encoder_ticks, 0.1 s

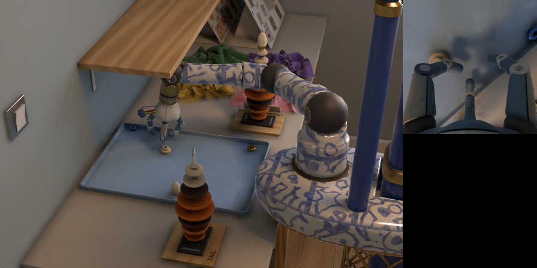R joints 61 101 95 85 -106 87 99, 603 -181 26, 15 -3 -99, 25 -97 6, 44, tips 0 -22 133, 39 23 146, -19 11 132. Torso joints 519. Base. Camera -99 1492 1184, 27 -80 -54, -95 -32 -1
2737,3198,3131,3015,837,3034,3170,44,0,-22,133,39,23,146,-19,11,132,519,0,0,2048

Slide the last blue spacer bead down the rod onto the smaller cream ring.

2697,3185,3134,2930,849,3018,3127,43,0,-23,133,39,23,147,-19,11,132,519,0,0,2048
